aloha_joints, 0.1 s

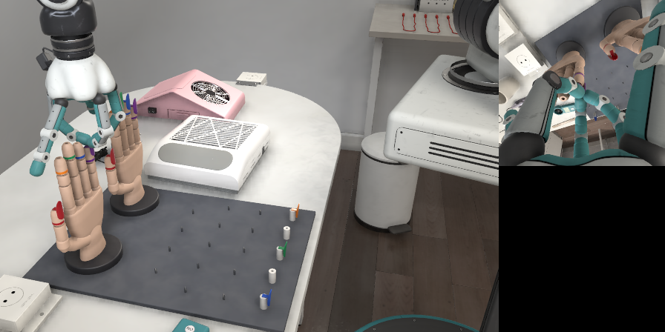R joints -37 46 70 0 64 -168, 588 401 217, -1 0 -100, -91 -42 0, 0, tips 0 -7 133, 111 -36 131, 6 7 135, -6 5 135, -112 -37 130. Torso joints 683. Camera -13 907 598, 44 -74 -50, -86 -51 -1
[-0.647, 0.810, 1.224, 0.004, 1.109, -2.933, 0.00, 0.000, -0.007, 0.133, 0.111, -0.036, 0.131, 0.006, 0.007, 0.135, -0.006, 0.005, 0.135, -0.112, -0.037, 0.130, 0.683]

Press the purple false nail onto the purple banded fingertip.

[-0.647, 0.808, 1.219, 0.005, 1.117, -2.836, 0.00, 0.000, -0.004, 0.130, 0.105, -0.034, 0.136, 0.003, 0.004, 0.130, -0.003, 0.003, 0.130, -0.106, -0.034, 0.135, 0.683]
